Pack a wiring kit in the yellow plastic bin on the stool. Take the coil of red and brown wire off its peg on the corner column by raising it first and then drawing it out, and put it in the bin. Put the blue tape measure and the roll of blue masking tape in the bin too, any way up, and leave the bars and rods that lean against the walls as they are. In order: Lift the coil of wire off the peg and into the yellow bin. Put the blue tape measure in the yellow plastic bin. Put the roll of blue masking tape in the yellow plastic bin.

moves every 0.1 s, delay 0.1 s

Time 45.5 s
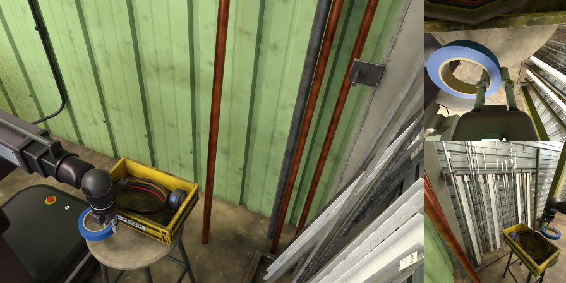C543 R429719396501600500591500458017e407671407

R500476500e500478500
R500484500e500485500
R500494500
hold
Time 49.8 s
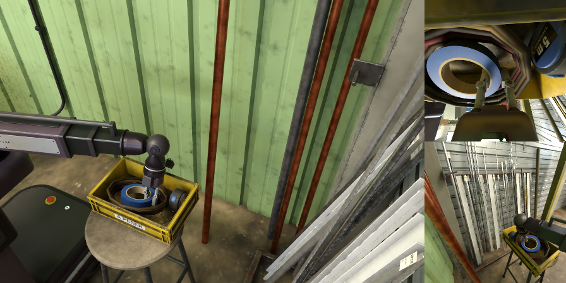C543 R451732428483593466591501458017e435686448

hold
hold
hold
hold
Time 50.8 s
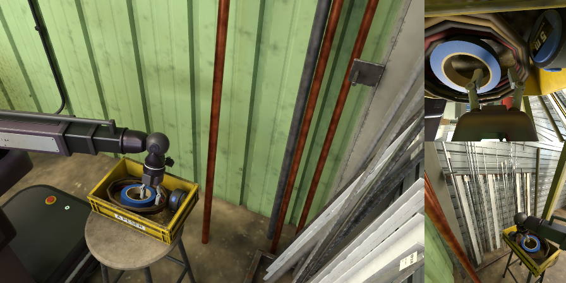C543 R451729428483593466591501458044e435684448

R500471500e502478502
R500472500e502478502
R501472500e501478501
R500472500e501478500
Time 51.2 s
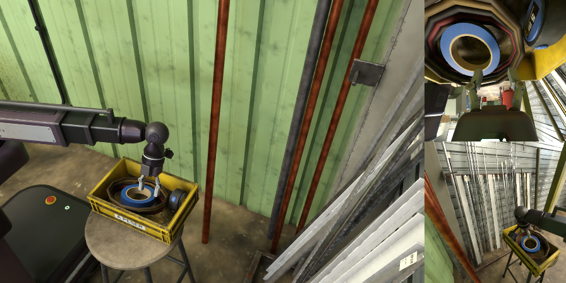C543 R451718429483592465591501458044e436675448

R500472500e500478500
R500473500e500478500
R500473500e500478500
R500473500e500478500
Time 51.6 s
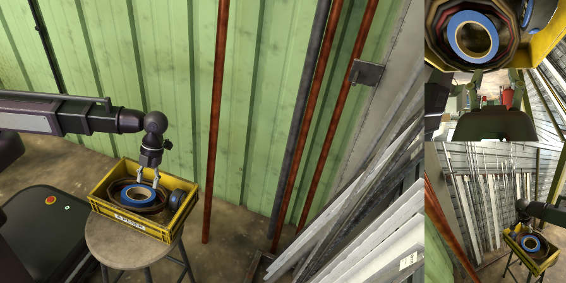C543 R451708428483592465591501458044e436665448

R500475500e500478499
R500480500e499479498
R500488500e499488498
R500497500
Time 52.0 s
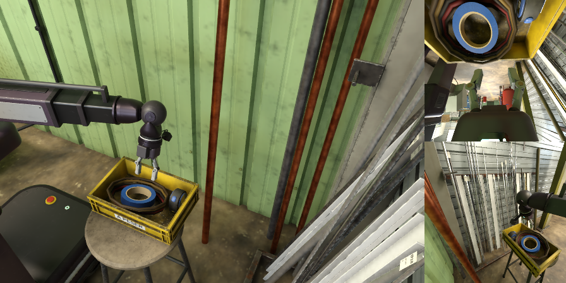C543 R451699428483593466591501457044e435655448

hold
hold
hold
hold
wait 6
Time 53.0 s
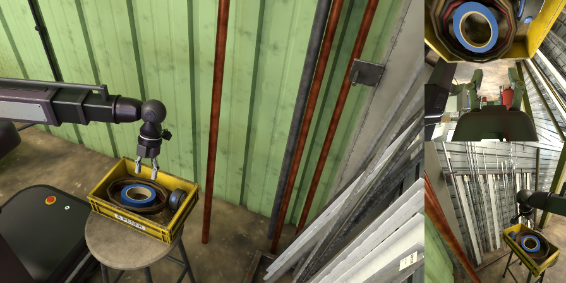C543 R451699428483593466591501458044e435654448

hold
hold
hold
hold
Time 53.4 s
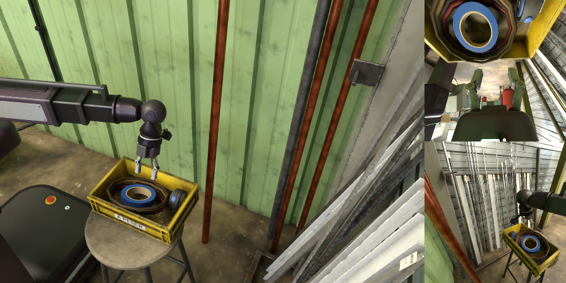C543 R451699428483593466591501458044e435654448

hold
hold
hold
hold
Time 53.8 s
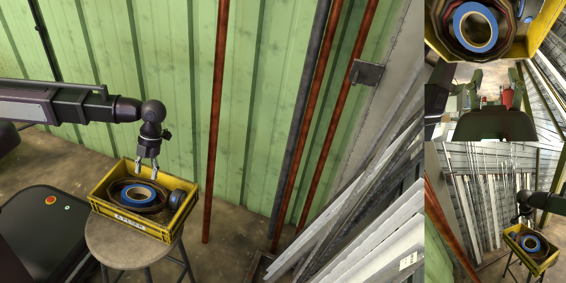C543 R451699428483593466591501458044e435654448

done
